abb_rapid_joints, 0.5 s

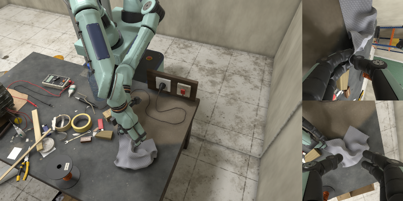R joints 37 28 -14 84 -16 59 -43, 482 -683 558, 12 3 -99, 92 -37 10, 48, tips 0 -36 176, 15 35 178, -15 35 178. L joints -45 99 41 60 56 -29 93, 388 -622 451, 28 -77 -57, 28 -50 82, 0, tips 0 0 175, 15 -6 178, -15 -7 179. Torso joints 136. Camera 776 -1068 1305, -30 59 -75, 91 41 -4
T_ROB_R: MoveAbsJ [37.1,27.9,-13.6,84.1,-16.1,58.8,-43.4], vmax, fine, tool0;
T_ROB_R: g_MoveTo 48.4;
T_ROB_R: Set_thumb [0.0,-36.2,176.3];
T_ROB_R: Set_index [15.2,34.6,178.1];
T_ROB_R: Set_middle [-15.2,34.7,178.0];
T_ROB_L: MoveAbsJ [-44.9,99.2,40.8,60.3,56.3,-29.4,92.6], vmax, fine, tool0;
T_ROB_L: g_MoveTo 0.0;
T_ROB_L: Set_thumb [0.0,0.4,174.7];
T_ROB_L: Set_index [15.2,-6.1,178.3];
T_ROB_L: Set_middle [-15.2,-7.1,179.2];
Set_torso [135.7];

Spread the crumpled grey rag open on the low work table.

T_ROB_R: MoveAbsJ [32.6,34.8,-11.5,85.5,-23.8,54.0,-51.3], vmax, fine, tool0;
T_ROB_R: g_MoveTo 48.6;
T_ROB_R: Set_thumb [0.0,-36.3,176.2];
T_ROB_R: Set_index [15.2,34.7,178.0];
T_ROB_R: Set_middle [-15.2,34.8,177.9];
T_ROB_L: MoveAbsJ [-44.9,99.1,40.7,60.3,56.3,-29.4,92.5], vmax, fine, tool0;
T_ROB_L: Set_thumb [0.0,-24.8,158.5];
T_ROB_L: Set_index [15.2,17.1,165.9];
T_ROB_L: Set_middle [-15.2,17.7,166.1];
